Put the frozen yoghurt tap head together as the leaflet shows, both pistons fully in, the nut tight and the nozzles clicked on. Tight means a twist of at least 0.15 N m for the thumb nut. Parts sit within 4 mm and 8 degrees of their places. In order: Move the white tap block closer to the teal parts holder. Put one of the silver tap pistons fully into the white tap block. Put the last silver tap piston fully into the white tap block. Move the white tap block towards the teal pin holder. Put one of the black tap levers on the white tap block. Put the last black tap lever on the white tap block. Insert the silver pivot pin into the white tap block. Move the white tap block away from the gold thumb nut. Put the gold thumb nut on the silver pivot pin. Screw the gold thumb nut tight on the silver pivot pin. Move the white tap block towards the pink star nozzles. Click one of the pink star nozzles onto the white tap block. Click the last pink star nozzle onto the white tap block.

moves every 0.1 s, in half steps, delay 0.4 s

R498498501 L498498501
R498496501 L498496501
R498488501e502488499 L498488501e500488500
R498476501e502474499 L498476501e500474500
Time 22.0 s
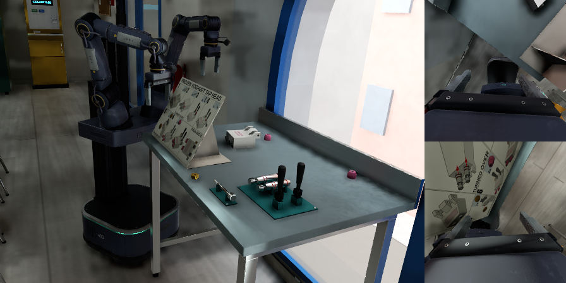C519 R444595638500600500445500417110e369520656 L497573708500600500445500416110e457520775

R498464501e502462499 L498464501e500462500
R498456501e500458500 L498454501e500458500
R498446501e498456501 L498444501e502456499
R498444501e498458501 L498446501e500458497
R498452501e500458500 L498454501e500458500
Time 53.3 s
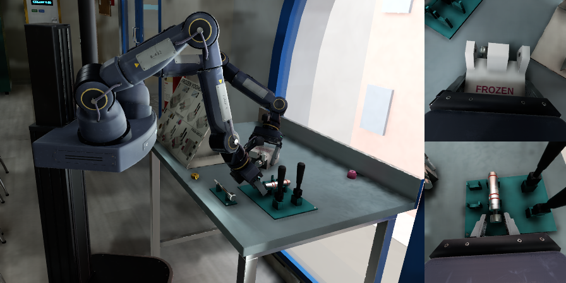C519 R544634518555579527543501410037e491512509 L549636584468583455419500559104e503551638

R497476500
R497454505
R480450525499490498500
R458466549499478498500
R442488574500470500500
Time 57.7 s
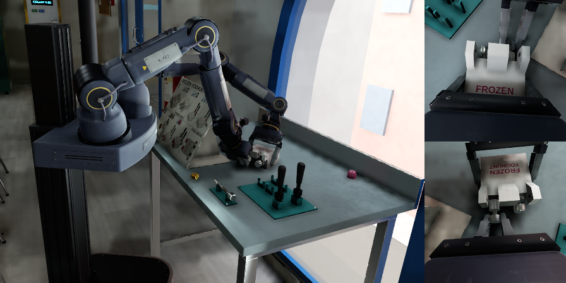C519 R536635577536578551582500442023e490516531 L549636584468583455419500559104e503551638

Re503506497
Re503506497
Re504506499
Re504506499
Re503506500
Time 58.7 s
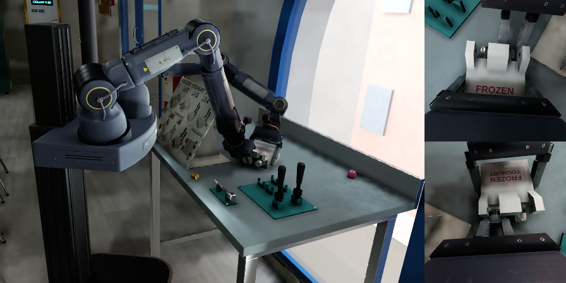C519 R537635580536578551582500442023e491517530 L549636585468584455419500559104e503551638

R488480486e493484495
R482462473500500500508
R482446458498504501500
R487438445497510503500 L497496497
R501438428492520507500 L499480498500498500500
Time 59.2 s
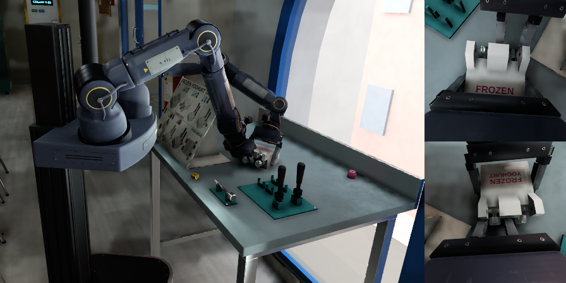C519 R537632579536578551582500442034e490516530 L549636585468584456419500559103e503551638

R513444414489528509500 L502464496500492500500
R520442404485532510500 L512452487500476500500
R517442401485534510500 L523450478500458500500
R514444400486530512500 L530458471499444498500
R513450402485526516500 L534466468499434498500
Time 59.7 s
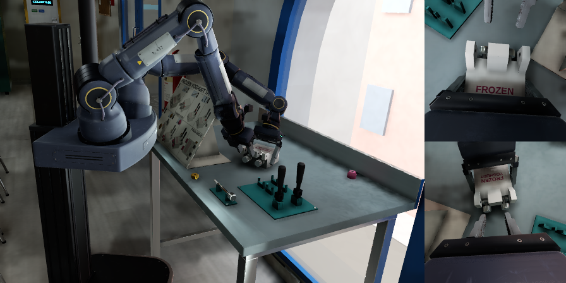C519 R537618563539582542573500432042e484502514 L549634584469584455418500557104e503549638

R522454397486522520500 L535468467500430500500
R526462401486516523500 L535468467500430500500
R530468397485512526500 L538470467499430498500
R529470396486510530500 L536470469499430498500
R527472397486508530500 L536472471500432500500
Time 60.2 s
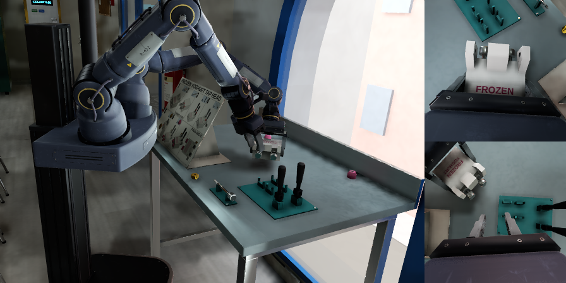C519 R542604537536591519553497415042e477498487 L557625577496584445400500508104e500537642

R527474397486506530500 L536472471500430500500
R524488408488506526500 L527474474502432499500
R520504425490506522500 L520476475502432499500
R513520454493504514500 L508478475500432500500
R506528482e523534499 L496478474500430500500
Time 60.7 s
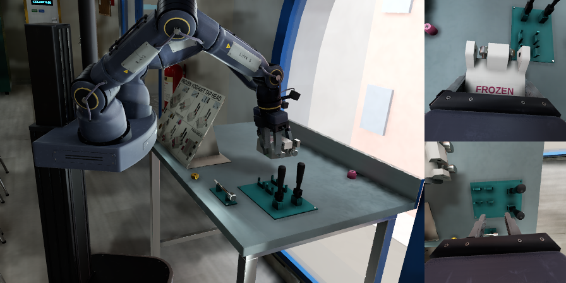C519 R551596509511599505546500411042e478504477 L568619568530584454416500445104e499522630

R500520497 L483480477502430499500
R498504501499500498500 L472484477502430499500
L459490477502430499500
L447496475502432499500
L431504475502446499500
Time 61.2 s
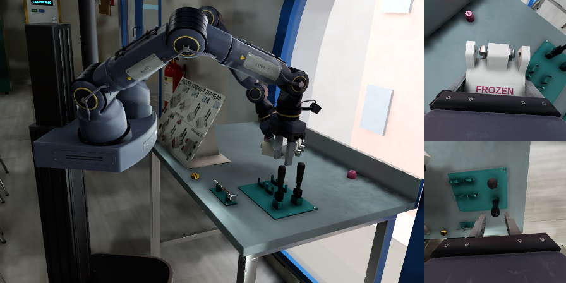C519 R554601498500600501543501410042e484512477 L568616561553584485472500404104e491506589

L419512477502462499500
L413522485
L413526488
L414534492501508502500
L415538494501516502500
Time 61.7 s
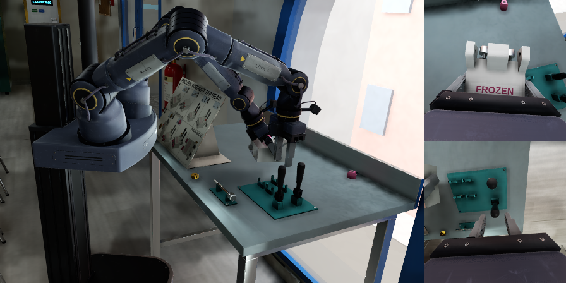C519 R554601498500600500543500410042e484512477 L551618554554583512522500402104e466513548

L418538494501518502500
L429532495500516500500
L452532496500510500500
L473534499498506501500
L490526501
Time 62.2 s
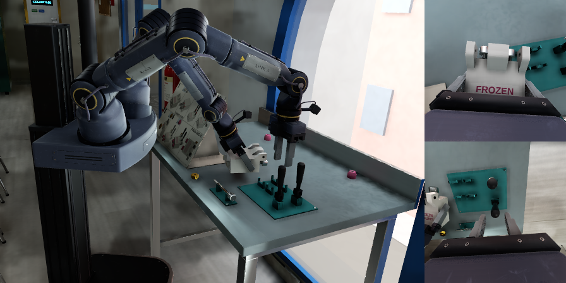C519 R554601498500600500543500410042e484512477 L532627551555583508513500401104e455513542

L495514504500500500500
L496504501
L493498501
L494498502
hold
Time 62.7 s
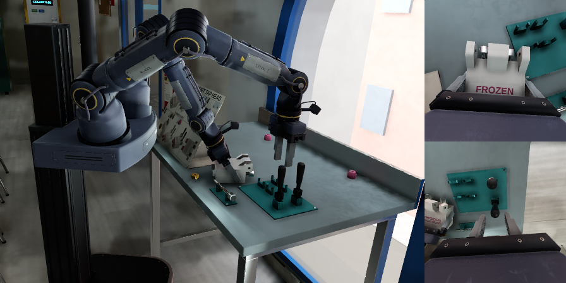C519 R554601498500600500543500410042e484512477 L525636551555583505508500400104e456518540

hold
hold
hold
L498500501
hold
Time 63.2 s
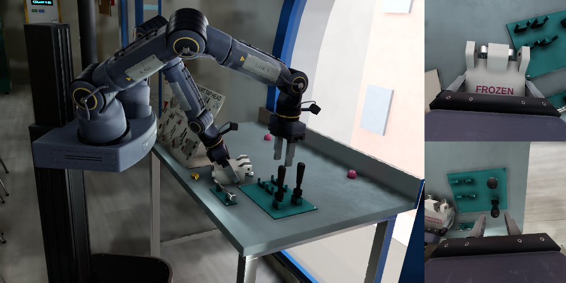C519 R554601498500600500543500410042e484512477 L525636551555583504508500400104e456518540

R498498504
hold
hold
hold
R500516503498500501500
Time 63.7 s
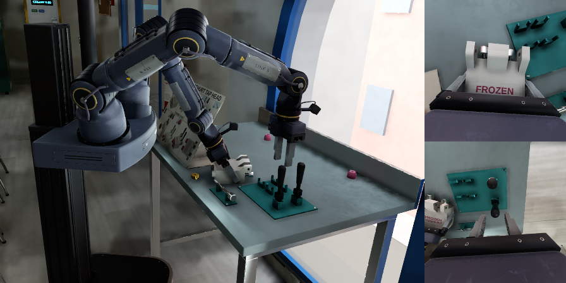C519 R554601498500600500543500410042e484512477 L525636551555583505508500400104e456518539

R503534503
R503542503
R500540500
R497536500
R498530501
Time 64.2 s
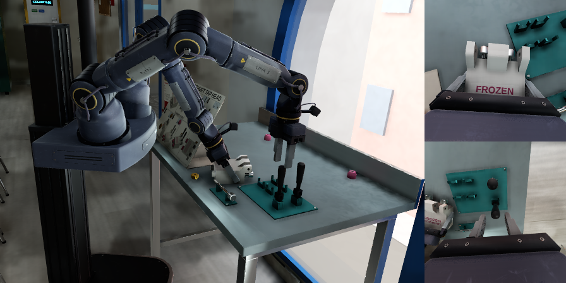C519 R555606499500600500543500410042e486514478 L525636551555583505508500400104e456518539

R498518501
hold
hold
R498498504500500500460
R500498503500500500460
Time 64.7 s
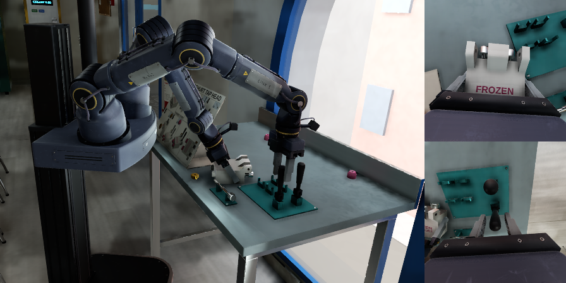C519 R555614498500600500543500410042e488519478 L525636551556583505508500400104e456518540

R498498501500500500460
hold
R497496503
hold
hold
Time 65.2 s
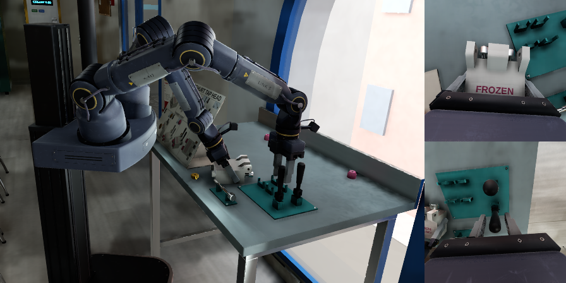C519 R555614498500600500543500410042e488519478 L525636551556583505508500400104e456518539

hold
R498498501500500500463
hold
R498496501
R498478504
R500456506
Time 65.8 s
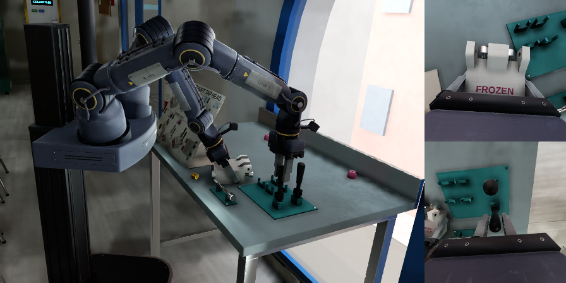C519 R555613498500600500543500410023e488519478 L525636551555583504508500400104e456518540

R498438513
R493436522500502500500
R481446551500508500500
R469466577500514500500
R463474592500516500500e495472534
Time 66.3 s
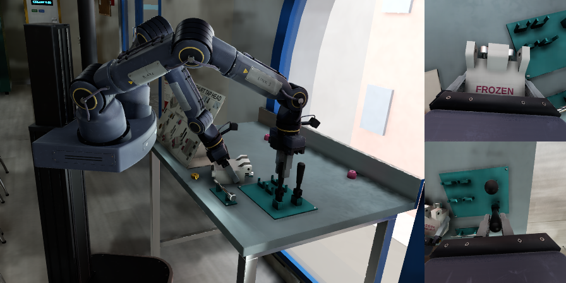C519 R555606499500600500543500410022e487515478 L525636551555583504508500400104e456518539

R460476598500516500500e496476535
R463478601500516500500
R467482603500518500500
R467484597500518500500
R463486592500516500500
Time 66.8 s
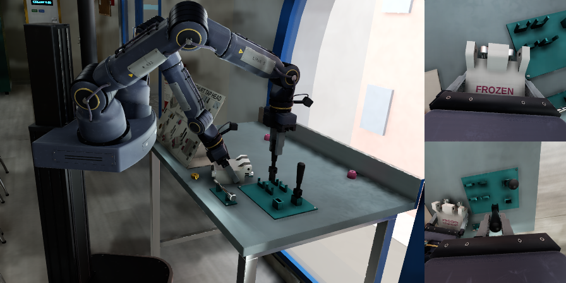C519 R548596519500600500532500405022e484506486 L525636551555583505508500400103e456518539

R463484592500516500500
R463484592500516500500
R467492581500514500500
R473504560500510500500
R483518538502506499500
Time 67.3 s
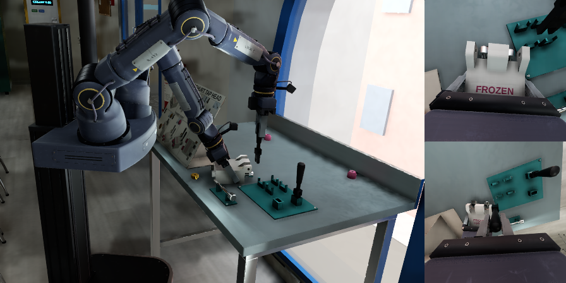C519 R539592544500600500517500401022e483501500 L525636551555583505508500400104e456518539

R494526518502504499500
R498520507e511514501
R498508504
hold
hold
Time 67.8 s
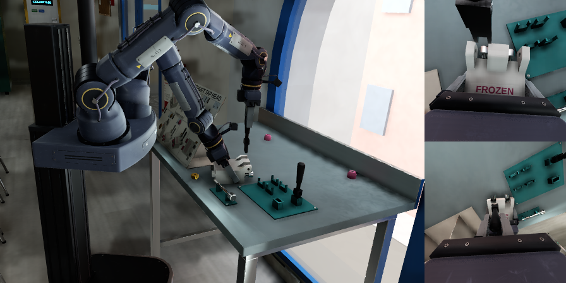C519 R534594558501600500509500400022e484501508 L525636551555583505508500400104e456518539

R500498503
hold
hold
hold
hold
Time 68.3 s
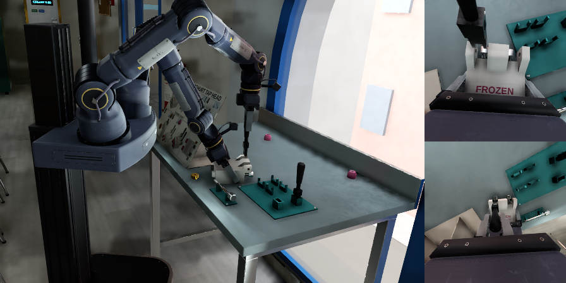C519 R534596559500600500508500400022e485502508 L525636551556583505508500400104e455518539

R497498500
hold
R497500500
hold
hold
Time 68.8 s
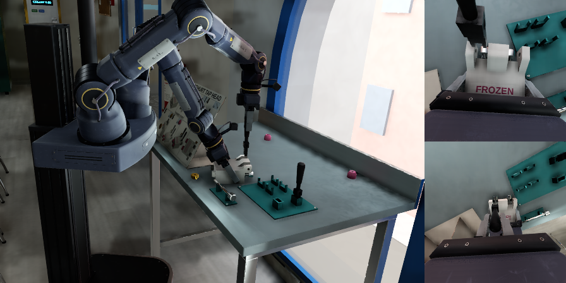C519 R534596559500600500508500400022e485502508 L525636551556583505508500400104e456518539

hold
hold
hold
R497500503500500497500
R496506501
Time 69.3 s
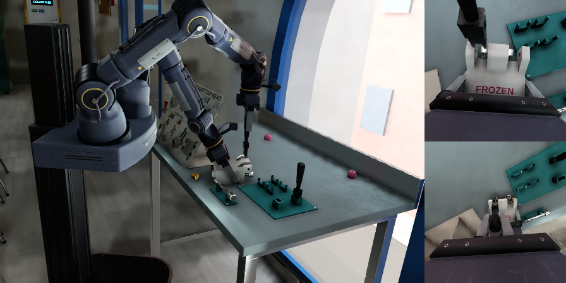C519 R534596559500600500508500400022e485502508 L525636551556583505508500400104e455518539

R496508501
R498510501
R498510501
R497510500
R497512500
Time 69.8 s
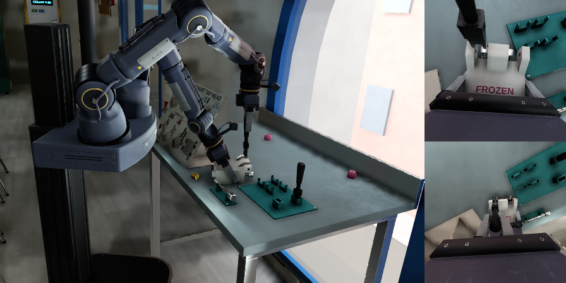C519 R533597559502600500508500400022e485502508 L525636551556583505508500400104e455518539

R498512501
R498510501
R498508501
R498510501
R498510501
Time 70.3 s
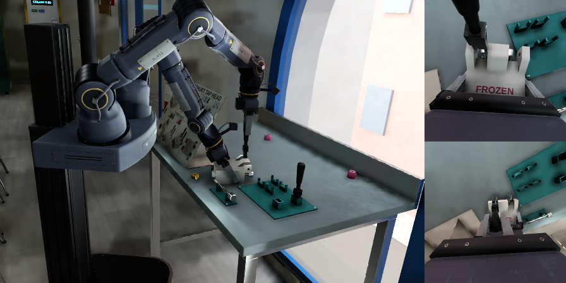C519 R533601559502600500508500400022e486504509 L525636551556583505508500400104e456518539

R498510501
R498510501
R498512501
R498512501
R498510501
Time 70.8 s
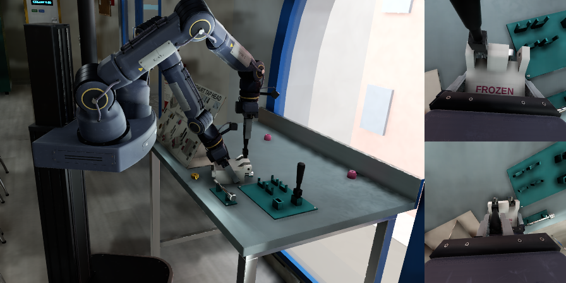C519 R533604559502600500508500400022e487505509 L525636551556583505508500400104e456518539

R498508501
R497510500
R496510501
R497510503
R497510503
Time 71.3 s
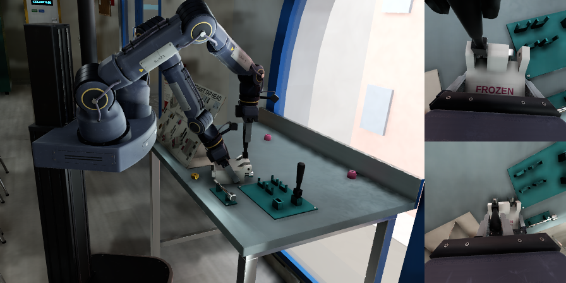C519 R534607559502600500508500400022e488506510 L525636551556583505508500400104e455518539

R498510501
R497510500
R496508501
hold
R498500501
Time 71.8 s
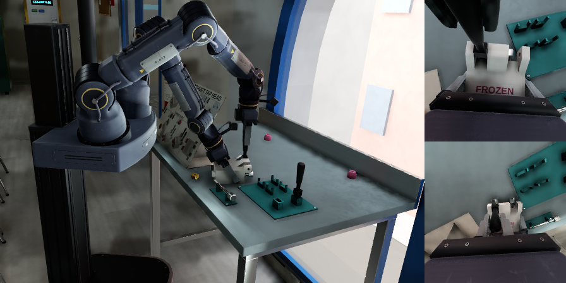C519 R533610559502600500508500400022e488508511 L525636551556583505508500400104e455518539

R498500501
R498500501500502500515
hold
hold
hold
